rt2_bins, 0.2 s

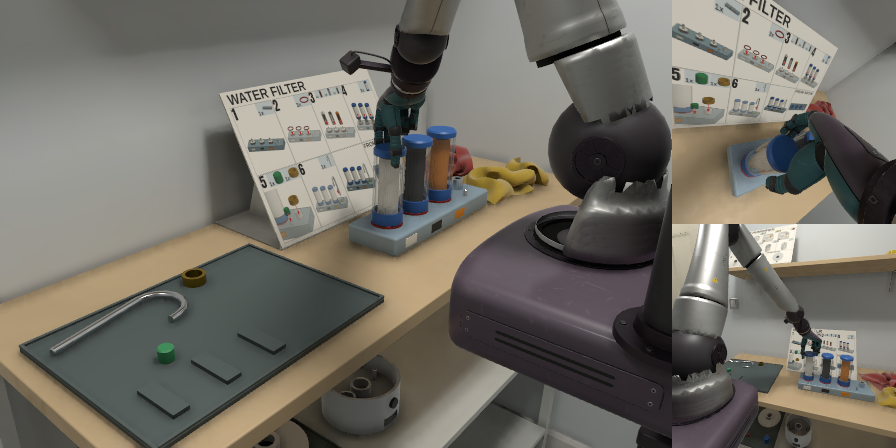R 483 -209 174, -1 0 -100, 75 -66 -1, 70, tips 14 4 125, 24 89 126, 6 89 126, -10 41 59, -22 41 54. Base. Camera -124 648 484, 60 -70 -39, -76 -65 0

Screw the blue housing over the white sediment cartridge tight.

0 128 128 128 128 129 158 75 128 129 128 128 127 128 128 126 128 128 127 131 128 128 130 128 128 128
